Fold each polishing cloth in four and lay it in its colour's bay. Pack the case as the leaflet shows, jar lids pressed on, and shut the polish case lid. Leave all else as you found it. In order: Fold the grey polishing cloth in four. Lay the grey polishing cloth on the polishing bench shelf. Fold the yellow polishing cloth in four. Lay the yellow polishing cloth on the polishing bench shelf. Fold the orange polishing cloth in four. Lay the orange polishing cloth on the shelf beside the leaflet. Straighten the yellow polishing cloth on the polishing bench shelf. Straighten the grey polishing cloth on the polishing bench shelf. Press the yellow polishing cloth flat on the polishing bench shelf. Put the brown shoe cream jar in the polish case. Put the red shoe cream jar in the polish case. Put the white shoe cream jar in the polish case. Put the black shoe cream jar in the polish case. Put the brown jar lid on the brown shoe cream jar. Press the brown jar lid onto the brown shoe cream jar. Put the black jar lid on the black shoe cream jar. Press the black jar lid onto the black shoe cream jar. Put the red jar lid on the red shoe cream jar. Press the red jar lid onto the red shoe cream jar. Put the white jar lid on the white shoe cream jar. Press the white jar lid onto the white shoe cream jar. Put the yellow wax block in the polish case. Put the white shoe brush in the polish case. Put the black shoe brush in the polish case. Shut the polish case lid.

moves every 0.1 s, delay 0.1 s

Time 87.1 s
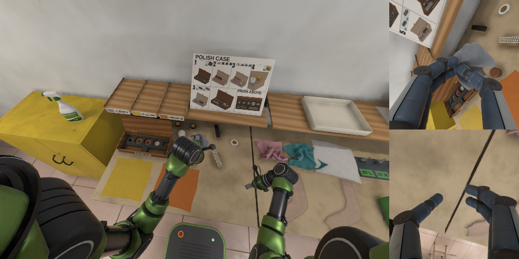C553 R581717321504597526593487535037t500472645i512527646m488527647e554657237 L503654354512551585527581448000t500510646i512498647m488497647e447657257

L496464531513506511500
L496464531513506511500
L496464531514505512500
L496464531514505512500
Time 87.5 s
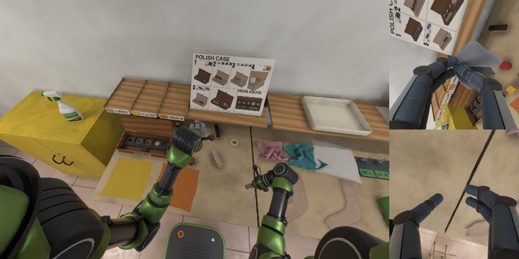C552 R579718317504597525593487535037t500472645i512527646m488527647e552659233 L500643361513539591513590459000t500510646i512498647m488497647e450658260

L496464530514505511500
L496469525512504509500
L496476520509503507500
L497485512506502505500
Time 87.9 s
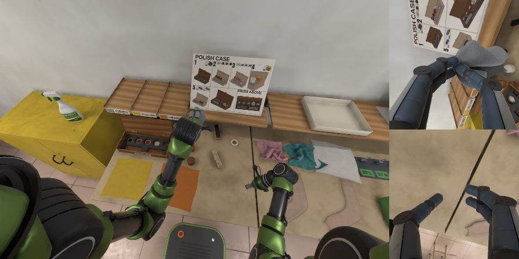C552 R579718317504597525593487535037t500472645i512527646m488527647e552659233 L499633371514527595500596472000t500510646i512498647m488497647e454657267

hold
hold
hold
hold
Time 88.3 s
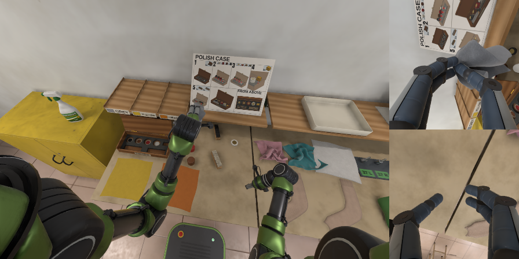C552 R579718316504597525593487535037t500472645i512527646m488527647e552659233 L499630373515524596496597476000t500510646i512498647m488497647e456656269

hold
hold
B500504500
B500511500
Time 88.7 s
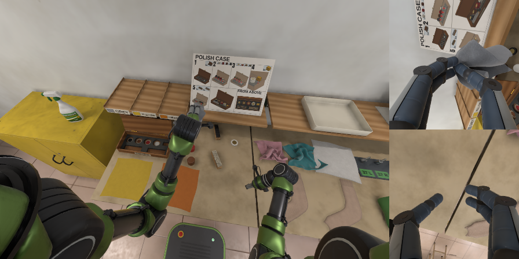C552 R579718317504597525593487535037t500472645i512527646m488527647e552659233 L499630373515524596496597476000t500510646i512498647m488497647e456656269

B500519500
B500526500
B500534500
B500542500
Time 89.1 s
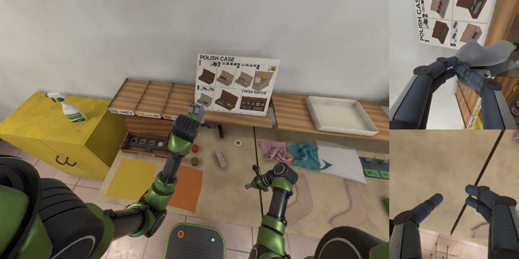C553 R578717319503597526592487536037t500472645i512527646m488527647e553658234 L497629374513524596496597476000t500510646i512498647m488497647e456655269

B500548501
B500553501
B500558500
B500562500
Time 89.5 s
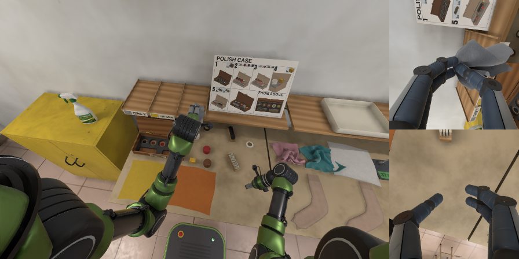C554 R578717319504597526593487535037t500472645i512527646m488527647e555657235 L498628375514524596496597476000t500510646i512498647m488497647e458654270

B500564501
B500566501
B500568500
B500568500
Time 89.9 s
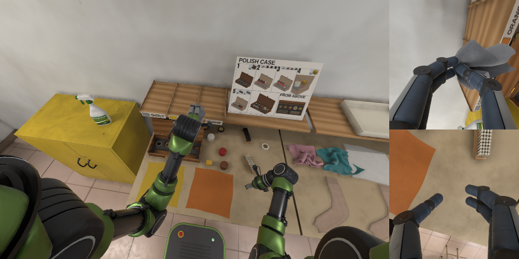C553 R580718318504597526593487536037t500472645i512527646m488527647e557658234 L499629374514524596496597476000t500510646i512498647m488497647e460656270

B500567500
B500565501
B500562501
B500558500
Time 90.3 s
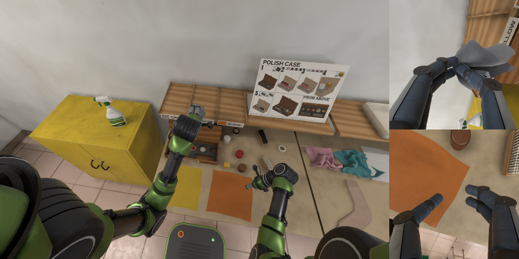C554 R583716313504597525593487534037t500472645i512527646m488527647e559657229 L503628370516524596496597476000t500510646i512498647m488497647e463654266

R501500499 B500553500
B500548500
B500542500
B500535500
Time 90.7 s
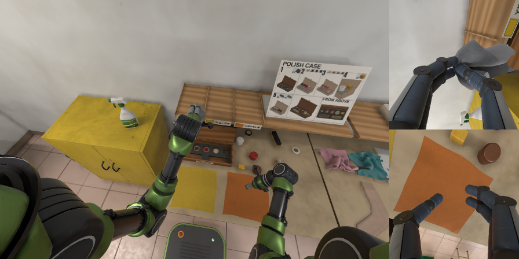C554 R580715322504597525592487536037t500472645i512527646m488527647e556656238 L498627378514524596497597476000t500510646i512498647m488497647e459653273

B500527501
B500519501
B500511500
hold
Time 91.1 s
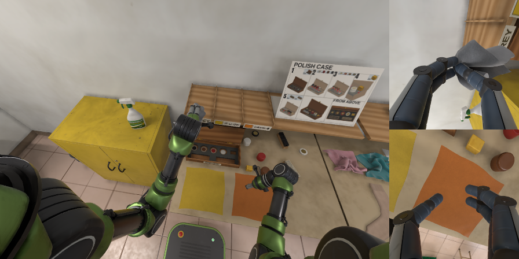C553 R584715320504597525592487536037t500472645i512527646m488527647e559656236 L503627375514524596497597476000t500510646i512498647m488497647e462653271

hold
hold
hold
hold
